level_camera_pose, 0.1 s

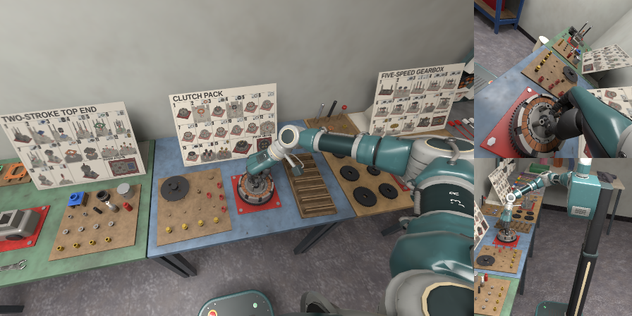R 71 642 379, 1 100 1, -98 1 -18, 2, tips 15 35 124, 16 60 125, 7 44 66, -10 41 58, -22 41 53. Base. Head -11 53. Camera 1529, 0 80 60, 100 0 0
R518661345501600501402501482002t500500500i500500500m500500500r500500500l500500500 B500500500 E500500

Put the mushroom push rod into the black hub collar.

R518661345501600501402501482000t501507498i501494498
